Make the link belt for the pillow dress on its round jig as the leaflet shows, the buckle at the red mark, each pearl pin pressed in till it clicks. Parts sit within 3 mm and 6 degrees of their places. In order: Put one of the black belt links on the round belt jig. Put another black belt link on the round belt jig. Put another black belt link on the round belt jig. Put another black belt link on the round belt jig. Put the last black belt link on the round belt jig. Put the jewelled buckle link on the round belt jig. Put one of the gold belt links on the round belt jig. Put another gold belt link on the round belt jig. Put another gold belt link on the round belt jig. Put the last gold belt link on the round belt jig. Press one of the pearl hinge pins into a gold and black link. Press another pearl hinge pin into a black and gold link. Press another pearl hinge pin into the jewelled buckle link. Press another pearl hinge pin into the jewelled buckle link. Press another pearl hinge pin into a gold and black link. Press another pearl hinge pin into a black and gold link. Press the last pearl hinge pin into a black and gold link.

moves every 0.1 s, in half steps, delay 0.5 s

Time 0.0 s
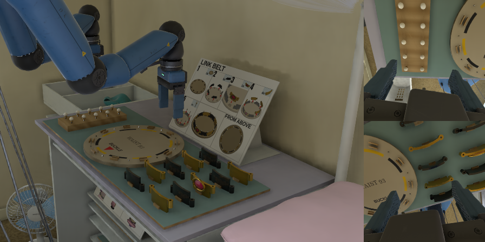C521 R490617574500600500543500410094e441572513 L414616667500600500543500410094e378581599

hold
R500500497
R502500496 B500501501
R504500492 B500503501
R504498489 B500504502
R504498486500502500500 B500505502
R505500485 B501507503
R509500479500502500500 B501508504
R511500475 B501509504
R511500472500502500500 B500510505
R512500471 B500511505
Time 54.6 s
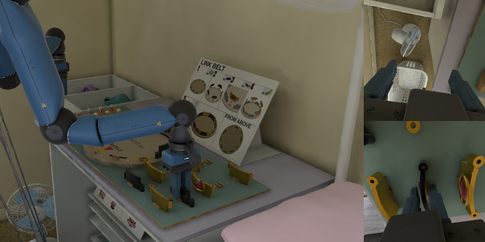C521 R499660526500600500583500556013e419611525 L369645713500600500557500418094e345609641

R499478498
R500466500
R500458500
R500456500
R498458501500498500500
R494466505500496500500
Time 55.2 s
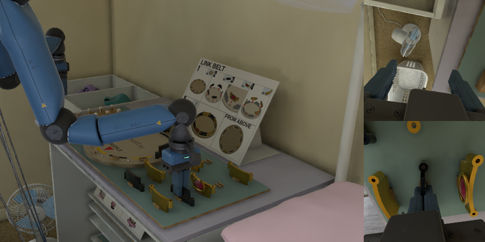C521 R499659526500600500583500556007e419611525 L369645713500600500557500418094e345609641

R489476512500492500500
R475480524500488500500
R469484532500484500500
R480492522
R494498508
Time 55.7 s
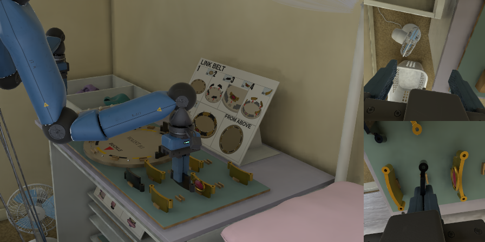C521 R498648527500600500582500557007e421610525 L369645713500600500557500418094e345609641

hold
hold
hold
hold
R498500501
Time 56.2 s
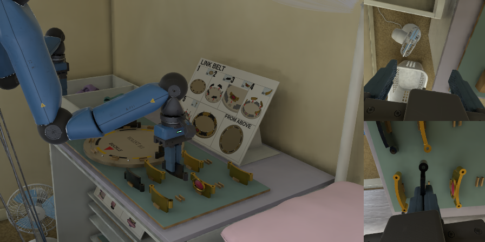C521 R493644532500600500576500565007e417611527 L369645714500600500557500418094e345609641

Re496494501 L500494500e500494500
Re494486500 L500484500e500484500
Re492478499 L500476500e500476500
Re492474499 L500474500e500472500
Re492476499 L500476500e500476500
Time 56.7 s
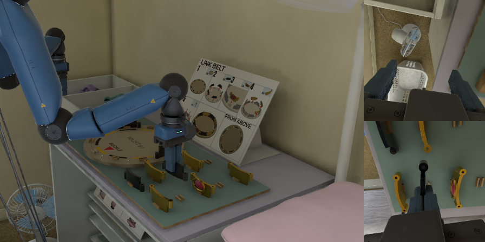C521 R493644532500600500576500565007e417611527 L369645713500600500557500418094e345609641

R500498500 L499484498e500484500
L499492498
L500498500
hold
hold
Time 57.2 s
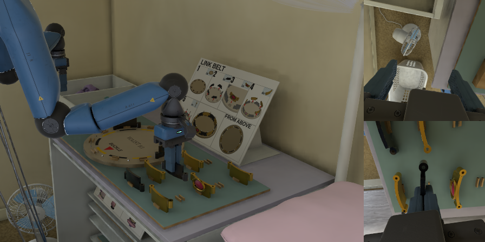C521 R493644532500600500576500565007e416607527 L369640714500600500557500418094e345604641

hold
R494500505500496500500
R485500513500490500500
R474500528500486500500
R461500541500484500500
R449498554500484500500
R440498562500484500500
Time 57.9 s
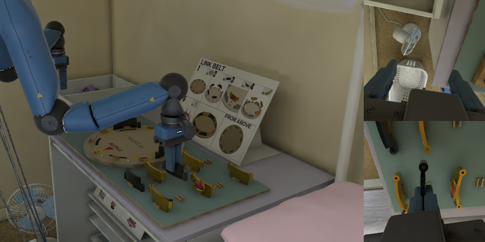C521 R493644532500600500576500565007e415605527 L369638713500600500557500418094e345602641

R438500566501484502500
R438500566503482500500
R438500566503482500500
R435500566501484502500
R434500567501484502500
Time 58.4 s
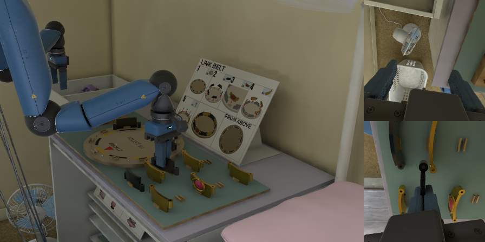C521 R485644541501600499568500574007e408606527 L369638713500600500557500418094e345602641

R435500568500482500500
R436504567501484502500
R439506565501484502500
R449510557501484502500
R458512546501484502500
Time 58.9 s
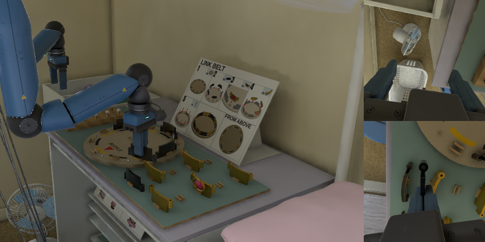C521 R467644559501600500555500584007e397607526 L369638713500600500557500418094e345602641

R469510532501486502500
R481510518501490502500
R492518509502494499500
R498526504
R500524500500500500500
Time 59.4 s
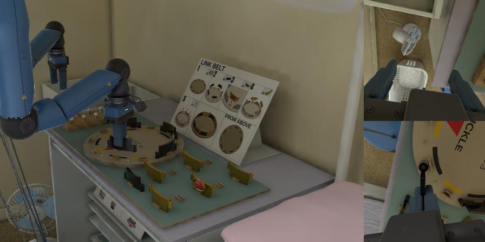C521 R450645577501600499540500591007e394607523 L369638713500600500557500418094e345602641

R502518499
R502510499
R500504500
hold
R500498500
